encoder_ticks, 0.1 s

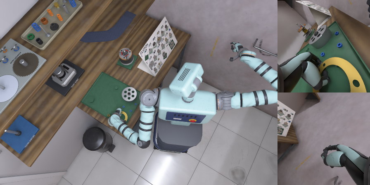R joints 45 109 -26 132 88 -59 71, 439 -317 1163, 26 2 -97, 96 8 26, 0, tips 28 65 80, 24 92 102, 4 34 54. L joints -58 4 47 115 103 -69 -47, -7 482 803, 0 0 -100, -100 -6 0, 1, tips 15 -29 90, 16 -48 91, 5 -37 58. Torso joints 287. Base. Camera -359 153 2351, 33 12 -93, 12 -99 -8
2555,3283,1750,3552,3051,1372,2855,0,28,65,80,24,92,102,4,34,54,1387,2098,2578,3356,3217,1261,1517,1,15,-29,90,16,-48,91,5,-37,58,287,0,0,2048

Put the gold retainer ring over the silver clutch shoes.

2555,3283,1750,3552,3051,1373,2855,0,28,65,79,24,91,102,4,34,54,1384,2096,2578,3355,3221,1260,1512,8,15,-25,90,15,-55,91,6,-36,63,287,0,0,2048
